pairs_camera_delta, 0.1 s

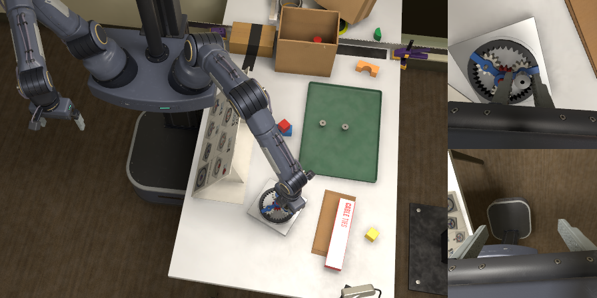R -485 -75 1570, 4 44 90, -99 -10 9, 110. L 220 198 1818, 3 44 90, 56 73 -38, 30. Base. Camera 1792, -4 -44 -90

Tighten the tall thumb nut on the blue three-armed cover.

R: rotation rx=-0.1 ry=+0.0 rz=+0.0 | L: position x=+0 y=+0 z=+0 rotation rx=-0.5 ry=-11.6 rz=-23.9 grip=-30 | base forward=+0 left=+0 turn_left=+0.0
